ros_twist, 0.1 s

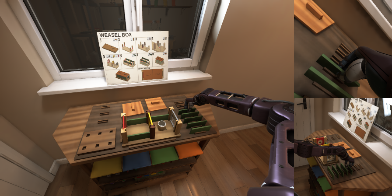R 571 -390 46, 0 0 -100, 100 -2 0, 4, tips 13 29 105, 20 45 106, 5 45 106, -8 34 55, -18 33 50. Base. Head -12 36. Camera 136 -22 511, 79 -17 -59, -21 -98 0

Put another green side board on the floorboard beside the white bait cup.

twist: {linear: {x: 0.000, y: 0.000, z: 0.000}, angular: {x: 0.00, y: 0.00, z: 0.00}}
gripper: {position: 0.000}
thumb: {thumb_x: 0.000, thumb_y: 0.000, thumb_z: 0.000}
index: {index_x: 0.000, index_y: 0.000, index_z: 0.000}
middle: {middle_x: 0.000, middle_y: 0.000, middle_z: 0.000}
ring: {ring_x: 0.000, ring_y: 0.000, ring_z: 0.000}
little: {little_x: 0.000, little_y: 0.000, little_z: 0.000}
cmd_vel: {linear: {x: 0.000, y: 0.000}, angular: {z: 0.00}}
head: {pan: 0.00, tilt: 0.00}
